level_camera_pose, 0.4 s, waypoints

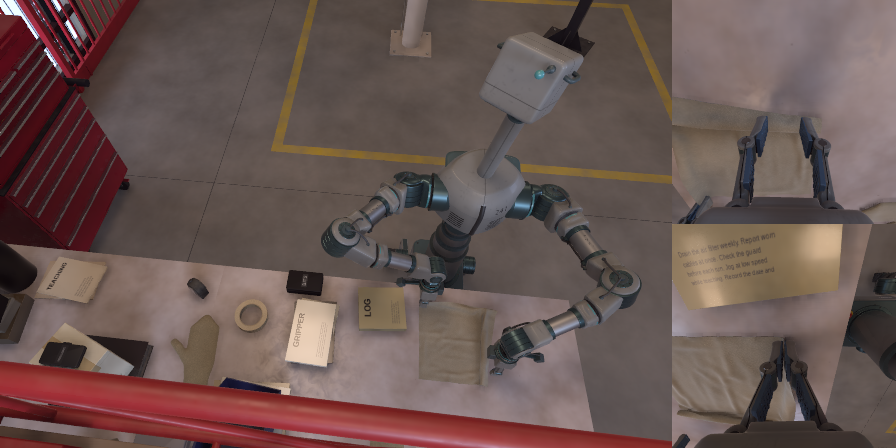R 295 1391 556, 0 100 -9, 11 9 99, 2. L 491 1362 340, 3 100 -1, -19 0 -98, 41. Base. Camera 1727, -1 84 54, 100 1 0
R574848389500600491511509599002 L623840335503600499481500402041 B500500500

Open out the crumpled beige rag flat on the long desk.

R574848389500600491511509599000 L626846347509600497469500405045
